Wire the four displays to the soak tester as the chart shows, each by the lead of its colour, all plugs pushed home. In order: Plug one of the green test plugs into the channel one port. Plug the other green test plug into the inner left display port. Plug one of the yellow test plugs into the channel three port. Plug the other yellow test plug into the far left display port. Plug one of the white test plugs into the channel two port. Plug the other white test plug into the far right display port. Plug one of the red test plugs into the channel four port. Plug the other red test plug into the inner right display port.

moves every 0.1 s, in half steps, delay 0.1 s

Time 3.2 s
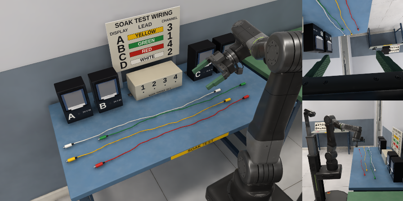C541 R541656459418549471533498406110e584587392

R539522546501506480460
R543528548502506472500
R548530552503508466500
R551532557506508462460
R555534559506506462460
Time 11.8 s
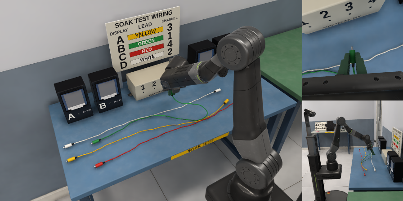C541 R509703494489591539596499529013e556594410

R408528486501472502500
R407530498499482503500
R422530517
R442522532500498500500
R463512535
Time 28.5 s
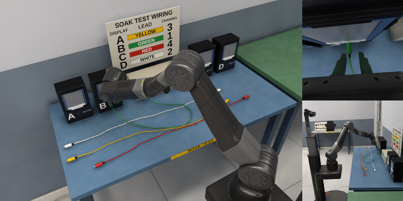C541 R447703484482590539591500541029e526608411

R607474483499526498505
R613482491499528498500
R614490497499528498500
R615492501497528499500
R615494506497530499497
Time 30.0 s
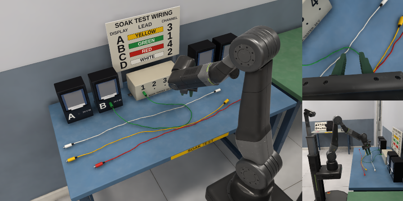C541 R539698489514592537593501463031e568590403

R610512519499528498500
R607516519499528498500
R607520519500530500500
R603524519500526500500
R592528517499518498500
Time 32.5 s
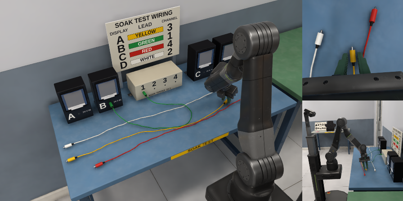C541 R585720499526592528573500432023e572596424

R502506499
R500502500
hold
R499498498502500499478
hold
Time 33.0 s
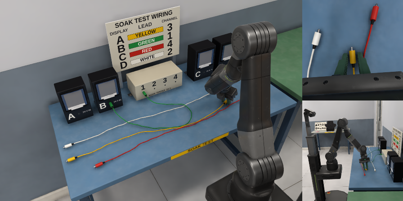C541 R585722499526592528573500432023e572596425

hold
hold
hold
hold
R500496500
R499486498
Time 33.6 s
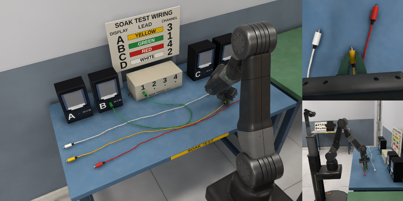C541 R585721499526592528573500432013e572596425

R501472497
R501456497
R501450497
R501466497
R500488500
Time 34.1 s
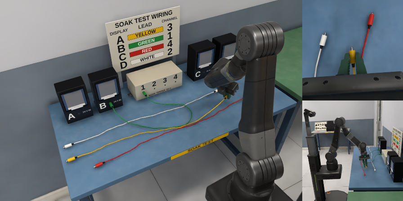C541 R585712498526592529573500432013e574593417

R500498500
hold
R499498498
R483488500500496500500
R467478501500490500500
R455476502500480500500
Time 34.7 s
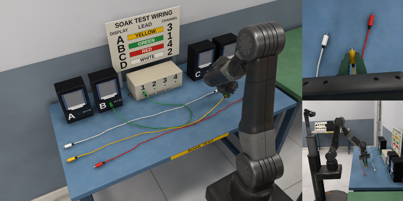C541 R582710499526592529575500433013e573593415

R447476504498472501500
R438476506498468501500
R432480503500464500500
R427486504501462502500
R427488504501464502500
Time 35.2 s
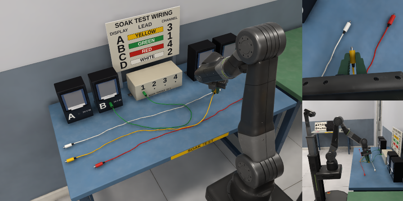C541 R566704500517592535591500458013e571591410

R427492504500464500500
R427496504500462500500
R427502504501462502500
R427504504499464503500
R427506504498464501500
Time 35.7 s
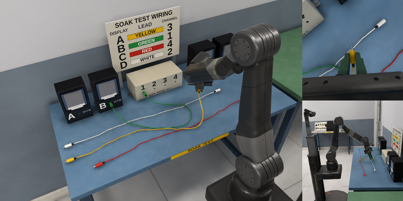C541 R545703501503592539600500492013e566592411

R427510504500462500500
R428514505500462500500
R431516509501462502500
R434518516501464502500
R438520526500466500500
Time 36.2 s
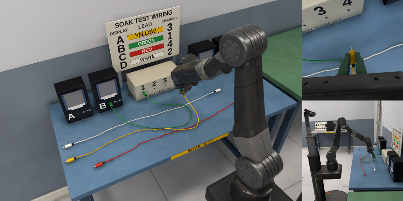C541 R525707504489592537596500528013e559596417

R445520540498474501500
R455516548498486501500
R469510543
R481506532
R492502517
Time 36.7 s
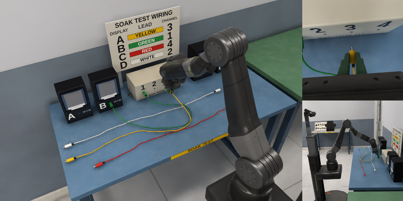C541 R512712515484593534590500543013e551602427

hold
hold
hold
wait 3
R503496498
hold
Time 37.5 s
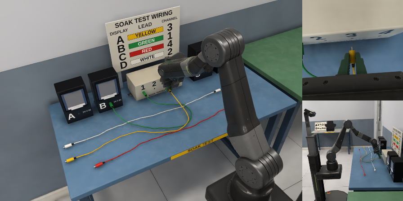C541 R512712516484592534590500543013e551603428

hold
hold
R498500508
R495500518503498501500
R494500519
R496500515500500500500
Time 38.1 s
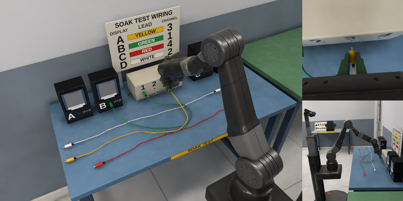C541 R511712519483592535590500544013e550604430

R495498513
R495498513
R495498513
R493498515
R492500517
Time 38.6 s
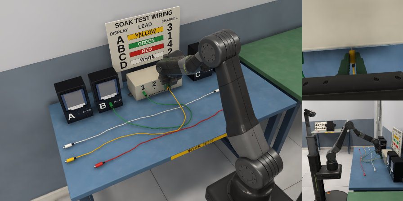C541 R510712522484593534590500544013e549606432

R492500520
hold
hold
R499500506
R502500496
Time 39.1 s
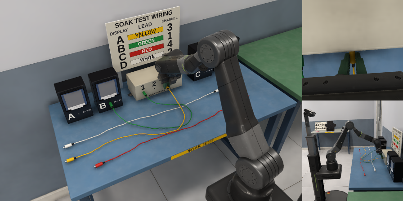C541 R509712523484593533590500543013e549606433

hold
hold
hold
R503498498500500500516
hold
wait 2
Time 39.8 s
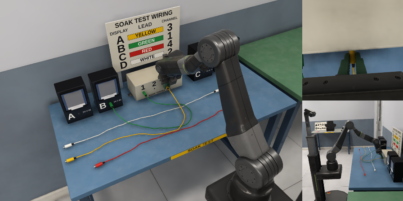C541 R509712523483592535590500544016e549606432

hold
hold
R502490492
R503474483
R500458468
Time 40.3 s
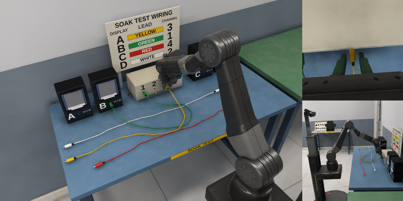C541 R510710521483592535590500543029e550604430

R494450448500496500500
R480454431500488500500
R464464418501478502500
R447476412501470502500
R439484414501466502500
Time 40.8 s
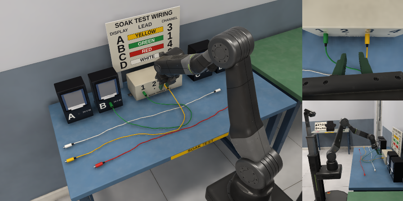C541 R502699502477592533582500557029e555596415

R434490417501464502505
R432492418500464500500
R429494420500466500500
R424496421501466502500
R422496425499464503497
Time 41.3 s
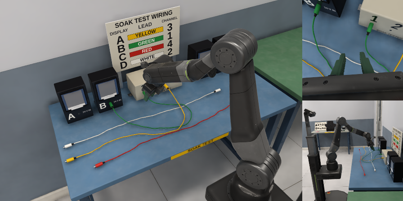C541 R482697480467591525559499581034e553594406

R422496428499464503500
R422498428499466503500
R420500429499466503507
R420500429499464503500
R418500430501464502500
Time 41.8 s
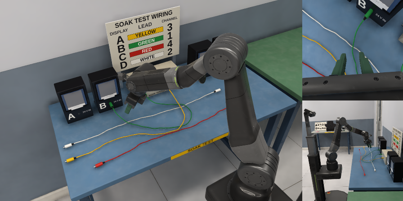C541 R459697460460591512529500596031e545596402

R419502432499466503500
R421504430499466503500
R421504430499464503500
R419506432499464503500
R420510433499466503500
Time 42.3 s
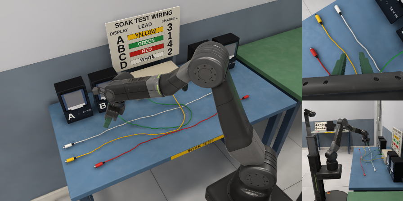C541 R436699440457590498495499600031e533602400

R420512433499466503500
R422514432499466503500
R423518434498466504500
R428520438499470503500
R437524444498478501500
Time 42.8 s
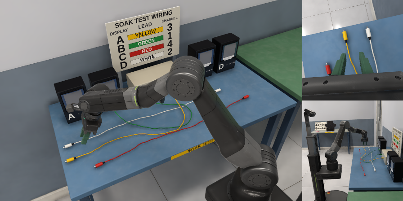C541 R414704422458589484464499593031e517612398

R448524453498486501500
R463520467
R479512480
R493504493
R502500499
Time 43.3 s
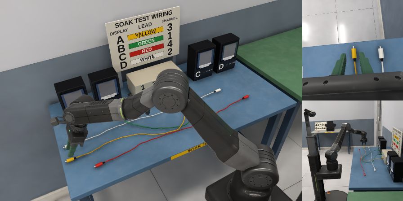C541 R405709414459589481458500591031e509618395

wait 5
R503496501
hold
hold
R504498499
R503500501
R499510498
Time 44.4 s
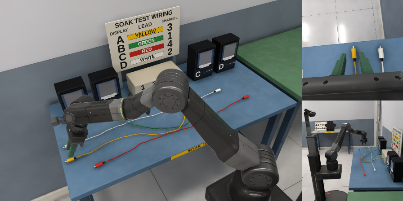C541 R405709414459589481459500591031e509618395

R496524498
R493540497
R493546500
R497538499
R500524500
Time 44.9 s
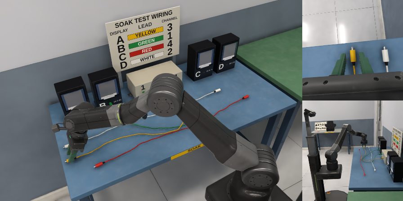C541 R403719414459589481458500591031e505623396

R502512499
R502506499
hold
hold
R502498499500500500470
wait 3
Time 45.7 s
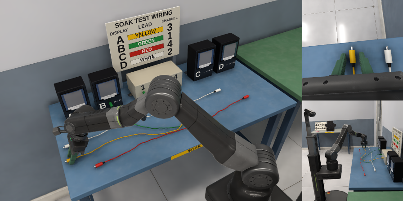C541 R403721414459589481459500591031e504624396

hold
hold
R504496499
R504486499
R502470499
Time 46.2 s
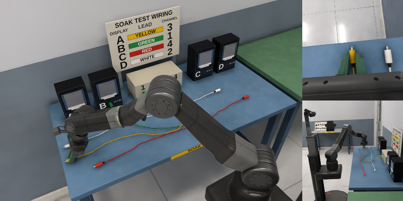C541 R403720414459589481458500591013e505623396

R502454499
R503448501
R503462501
hold
hold
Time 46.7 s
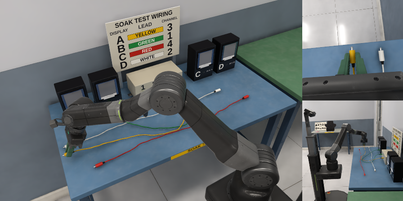C541 R403711414459589481458500591013e507620396

hold
R504488509501506502500
R506480520501514502500
R507478524500522500500
R506482527500528500500
R506484530500532500500
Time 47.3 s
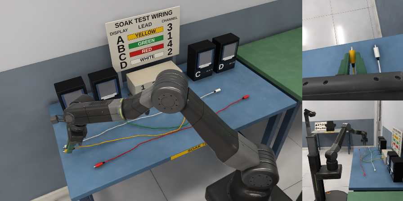C541 R404708418457589487470500596013e510618396

R508486533500536500500
R509488535500538500500
R510488536501538502500
R510492536501536502500
R510494536500536500500
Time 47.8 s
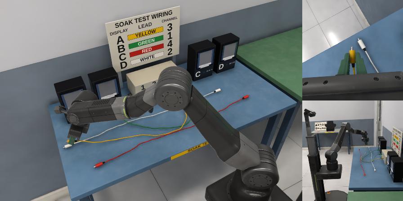C541 R406705428454589502505500600013e512616396

R512498538500538500500
R512500538500538500500
R510502536500536500500
R510504536500536500500
R510506536501538502500
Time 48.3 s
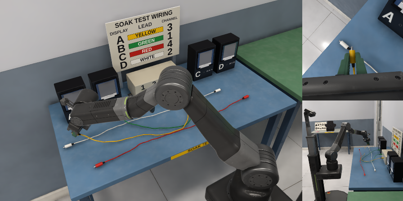C541 R408706439458589517539501592013e511617397

R510506536503538501500
R509508535500536500500
R506508534500536500500
R504508534500538500500
R502508535500538500500
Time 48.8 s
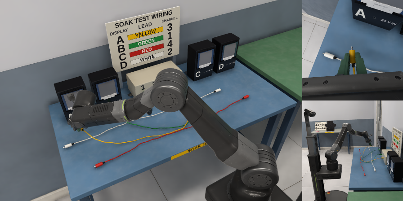C541 R410708449467589531569500572013e507621399

R498508536500536500500
R495506535501536502500
R493506536501530502500
R493506539502522499500
R489506537500512500500
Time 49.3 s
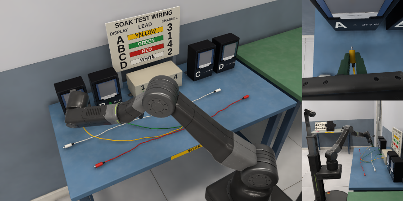C541 R408711459479589540589500546013e500630402

R487504531
R494500519
hold
hold
hold
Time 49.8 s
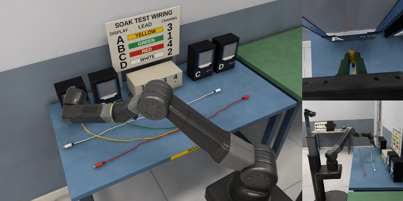C541 R405712465480589541590501543013e498634405

R500498510
R497498521
R497498521
R496496515
R497496514
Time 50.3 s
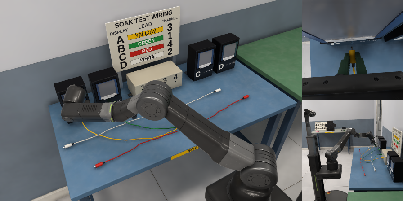C541 R404712469480589541590501543013e497637407

R496498515
R496498515
R496496515
R494498516
R492498517503500501500
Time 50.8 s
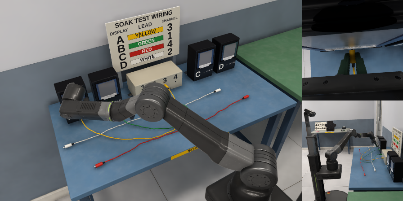C541 R403712471481590540590500543013e495640409

R495498513
hold
hold
R499498503
R503498498
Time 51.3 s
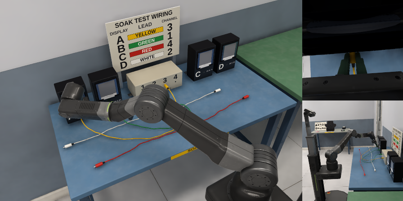C541 R403712472481589541590499543013e495641409

R504498495
hold
hold
R504498499500500500515
hold
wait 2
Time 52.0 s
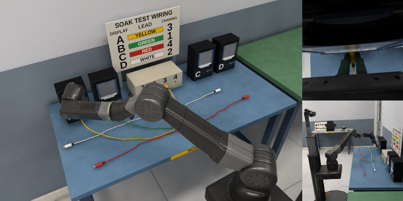C541 R403712472480589541590500543016e495639409

hold
hold
R504488492
R508470483
R512458475500494500500
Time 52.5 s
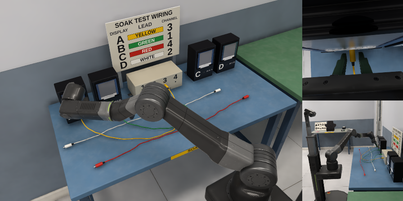C541 R403709470480589541590500543028e496637407

R512460472500484500500
R510470472500474500500
R507476471498466501500
R505478472497462499505
R507480471499462498500
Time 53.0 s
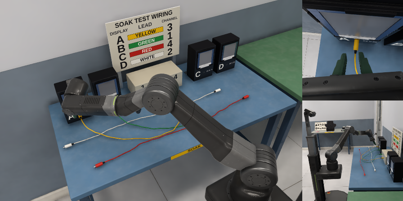C541 R405701463470589534576500565028e503627404

R506484469500464500500
R505484468500462500500
R503486466499462498497
R505488465499464498500
R503488466500462500500
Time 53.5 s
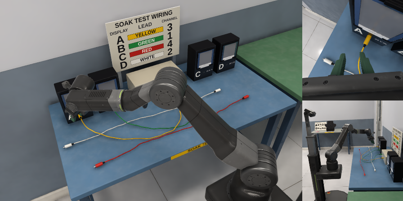C541 R406698454461590521548500588030e509620403

R502490464500462500500
R500494464499464498500
R495496465499462498500
R490502468499462498500
R487508470499462498500
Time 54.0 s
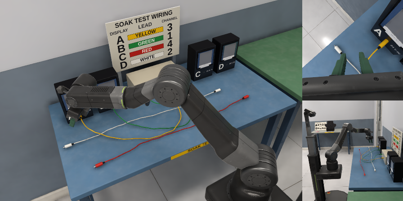C541 R404697444457590506513499599030e510619402

R486512473500462500500
R489516476500464500500
R490518478500464500500
R488522479500462500500
R489520481499464498500
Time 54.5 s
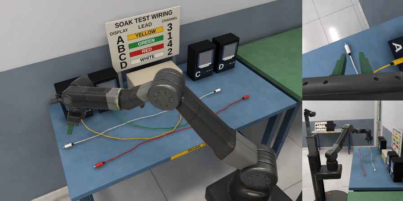C541 R400703438459591491477499597030e506624404

R491520484499468498500
R494520485500474500500
R494520485500482500500
R494516487500490500500
R498508494
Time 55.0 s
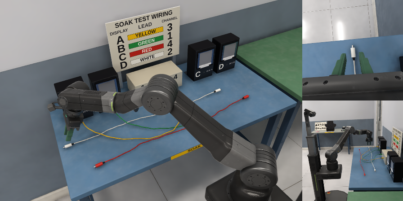C541 R398709434463591482457500590030e501630405

hold
hold
hold
R500510500
R497524499
R494538499
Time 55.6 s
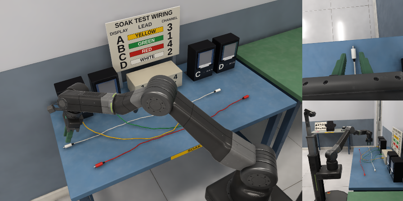C541 R397711434462591482457500590030e500631406

R494546499
R496538498
R501524497
R502510499
R503504501
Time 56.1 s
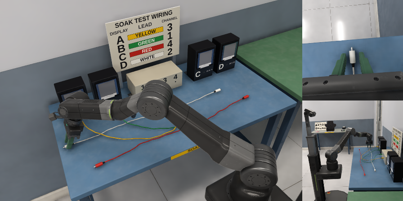C541 R396721433462591482457500590030e497635406

hold
R504500499498502501500
R503498498498502501470
R502496499500500500500
hold
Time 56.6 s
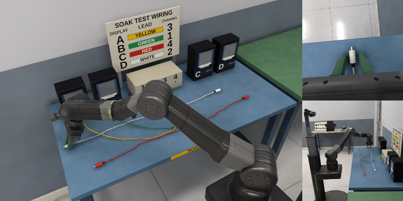C541 R396721433462591482457500590030e497635406

hold
hold
hold
R503496501
R503484501
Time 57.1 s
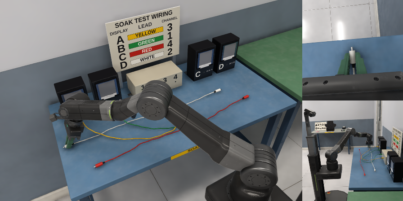C541 R396721433462591482457500590013e497635406

R502470499
R503454498
R503448498
R503464501
hold
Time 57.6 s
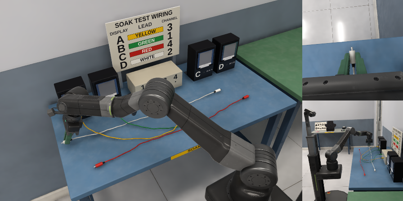C541 R396712433462591482457500590013e499632406

R502498499
hold
hold
hold
R517488508500502500500
R536476517500506500500
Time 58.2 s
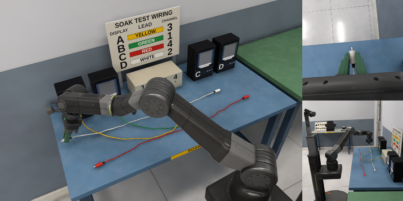C541 R396711433462591482457500590013e500631406

R550468527501514502500
R559466533500522500500
R568468536500530500500
R573470540500534500500
R577472542500534500500
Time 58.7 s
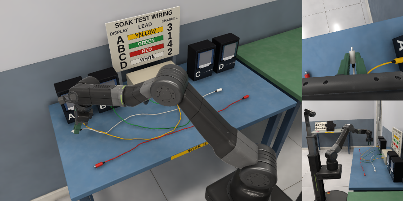C541 R411703442459590490476500597013e514616406

R579476541502536499500
R580480542501536497500
R581484541499536498500
R581488541500536500500
R581490541502534499500
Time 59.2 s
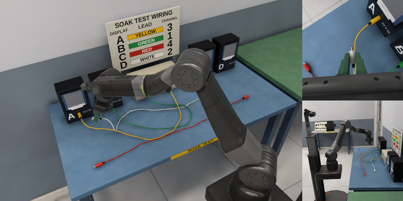C541 R433698454458591504511501599013e530605405

R581494541502534499500
R583498543500536500500
R583500543500536500500
R583500543500536500500
R583504543500536500500
